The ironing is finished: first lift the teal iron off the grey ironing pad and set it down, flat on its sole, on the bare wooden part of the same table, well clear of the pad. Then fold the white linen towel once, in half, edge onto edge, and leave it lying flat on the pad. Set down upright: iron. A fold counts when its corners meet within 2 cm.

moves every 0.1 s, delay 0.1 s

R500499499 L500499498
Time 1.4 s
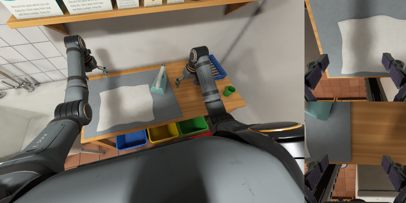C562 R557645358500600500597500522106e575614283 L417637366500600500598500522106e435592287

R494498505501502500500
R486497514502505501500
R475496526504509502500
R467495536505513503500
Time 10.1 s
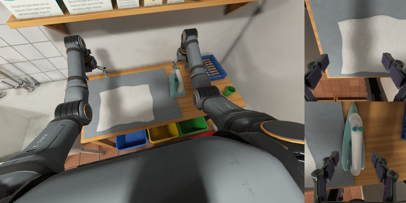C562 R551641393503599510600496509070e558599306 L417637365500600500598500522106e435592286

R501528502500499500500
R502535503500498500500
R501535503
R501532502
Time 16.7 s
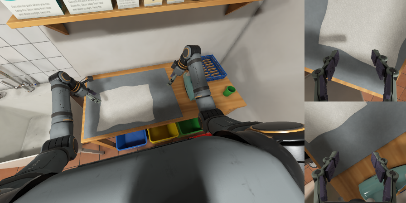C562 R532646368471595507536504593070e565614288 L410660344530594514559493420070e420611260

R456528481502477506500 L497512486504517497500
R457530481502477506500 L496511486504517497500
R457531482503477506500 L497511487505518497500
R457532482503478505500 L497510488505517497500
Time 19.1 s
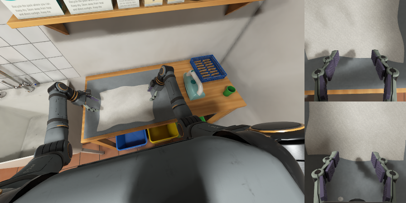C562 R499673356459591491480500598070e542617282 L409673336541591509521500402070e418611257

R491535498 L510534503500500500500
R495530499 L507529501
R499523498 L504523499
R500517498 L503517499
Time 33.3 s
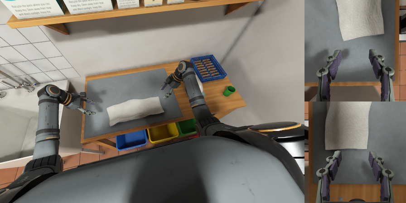C562 R524661355458590491478500598060e563618280 L408662326541591510522500402060e411613243

hold
L501499499
hold
hold
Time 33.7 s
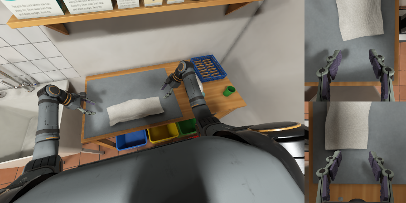C562 R524661355458590491478500598060e563618281 L408661326541591510522500402060e411613243

hold
hold
hold
hold
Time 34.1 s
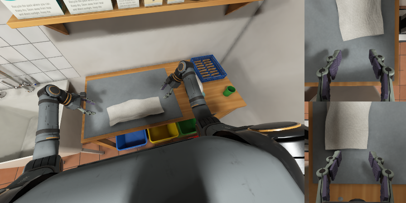C562 R524661355458590491478500598060e563618280 L408661326541591510522500402060e411613243

done
